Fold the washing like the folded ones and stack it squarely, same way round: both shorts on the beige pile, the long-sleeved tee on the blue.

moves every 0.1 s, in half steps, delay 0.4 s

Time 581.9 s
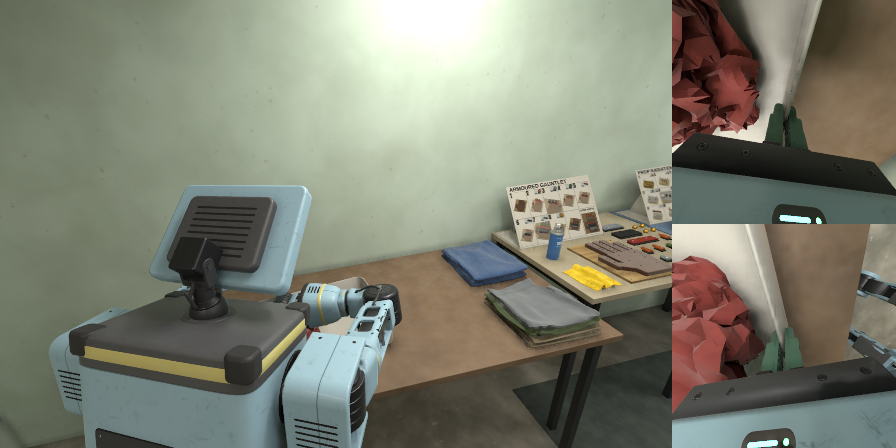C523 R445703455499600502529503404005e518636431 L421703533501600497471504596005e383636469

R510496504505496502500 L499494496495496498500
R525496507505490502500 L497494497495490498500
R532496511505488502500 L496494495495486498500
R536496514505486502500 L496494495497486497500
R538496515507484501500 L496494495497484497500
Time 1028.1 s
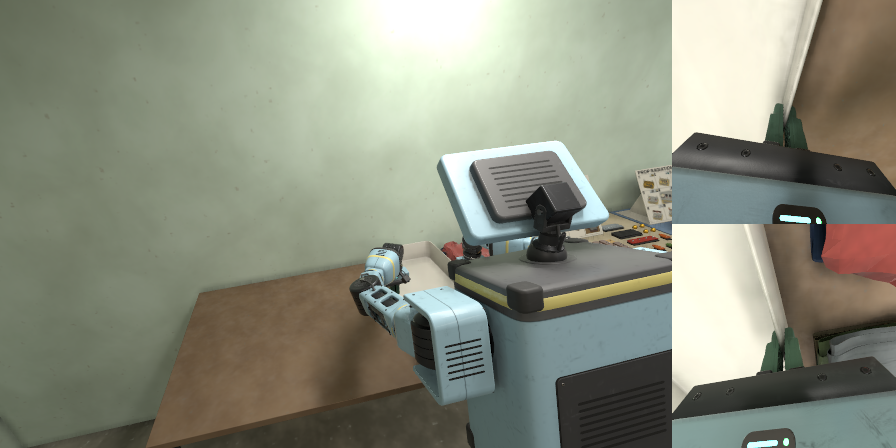C523 R622705541498600499598502519005e674639484 L542703526502600500402502481005e510644455

hold
hold
B500501500
B500503499
B499505498
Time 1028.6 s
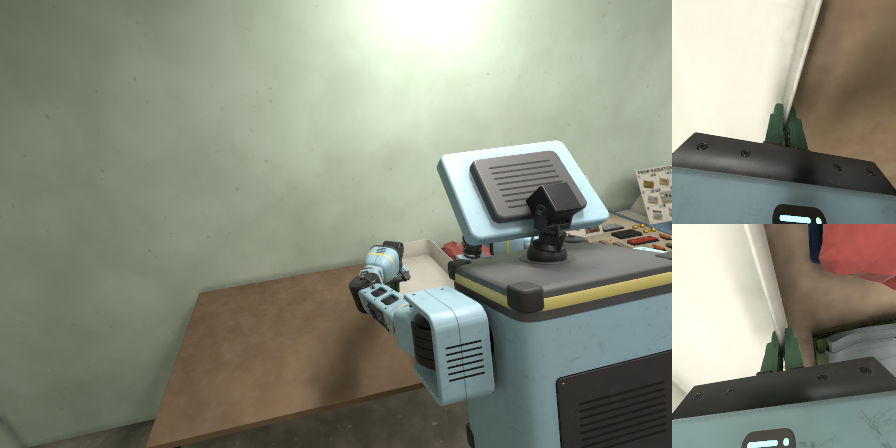C523 R622703541498600499598502518005e675638484 L542702526502600500402502482005e510642455

B499507497
B498509497
B498511496
B498513495
B498515494
B497517493
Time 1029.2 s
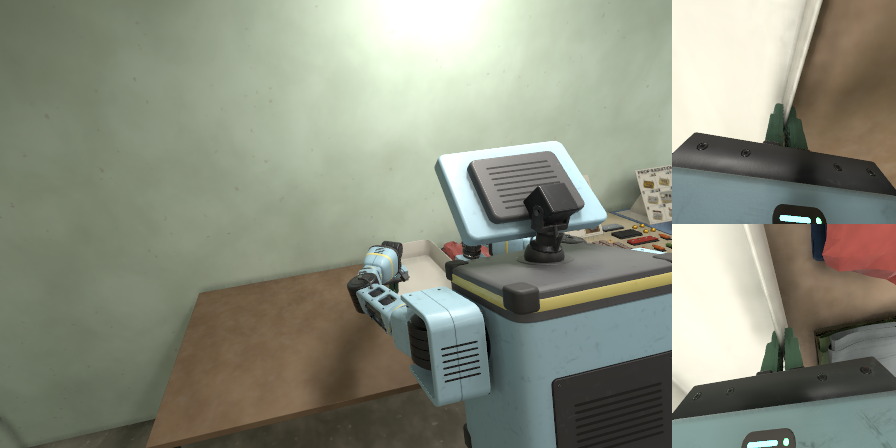C523 R621703540498600499598502518005e672638483 L540702526502600500402502482005e508642455

B497519493
B497521492
B496522492
B496524491
B496526490
